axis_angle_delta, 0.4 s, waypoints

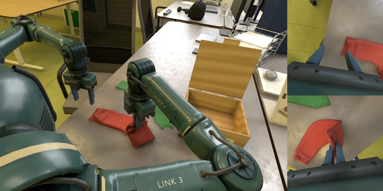R 378 -97 90, 0 0 -100, -20 -98 0, 7. L 320 156 71, 1 0 -100, 48 -88 0, 61. Base. Camera 84 -372 532, 59 52 -62, 70 -71 7

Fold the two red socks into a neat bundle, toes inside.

right position: 1.9 7.2 -2.4; rotation: 0.01 -0.02 1.00 8.7; gripper: 0.8
left position: 0.0 0.0 0.0
base: 0.0 0.0 0.0
